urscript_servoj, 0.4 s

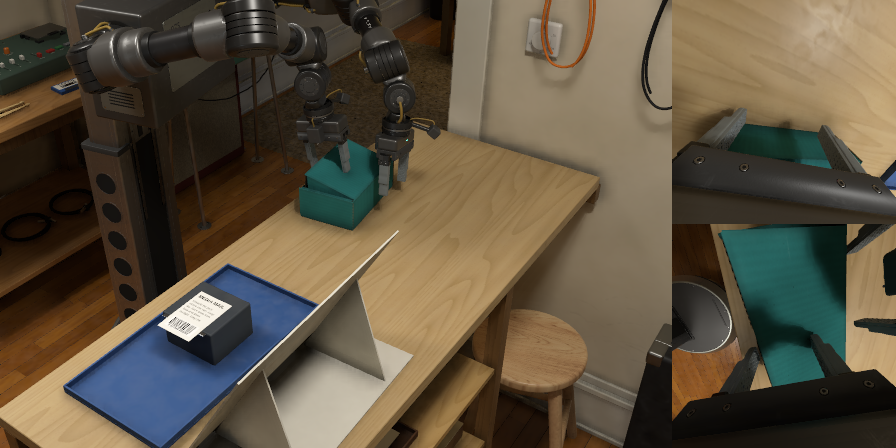R joints 111 0 -117 106 -61 3 106, 493 -30 949, 18 -1 -98, 98 -4 18, 72. L joints 98 -2 -119 60 -56 24 -24, 633 11 912, 3 -19 -98, -4 -98 19, 100. Torso joints 735. Base. Camera 1173 -1489 1879, -34 75 -56, 91 41 -1
servoj([1.9314, 0.0073, -2.0492, 1.8491, -1.0727, 0.0450, 1.8502]) # right
rq_move(89) # right
servoj([1.7108, -0.0352, -2.0836, 1.0460, -0.9730, 0.4254, -0.4110]) # left
rq_move(23) # left
set_torso([0.735])
set_base([0.000, 0.000, 0.0000])

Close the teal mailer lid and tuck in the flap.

servoj([1.9107, -0.0021, -2.0510, 1.8798, -1.0758, 0.0171, 1.8851]) # right
set_base([0.000, 0.000, 0.0004])
